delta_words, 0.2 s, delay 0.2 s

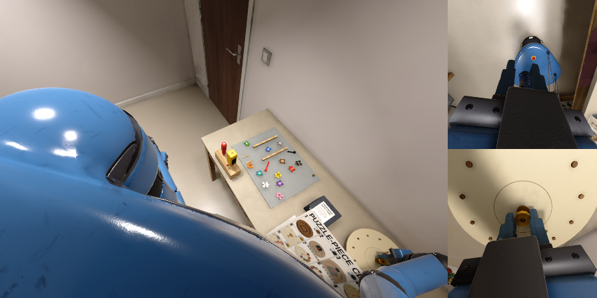R 711 870 -55, 0 100 0, 10 0 99, 26. L -306 743 337, 0 100 0, 99 0 15, 26. Base. Camera 938, 0 85 52, 100 0 0

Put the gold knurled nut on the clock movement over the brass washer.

R down 17 tipaway 0 close 3 L right 0 B500500500
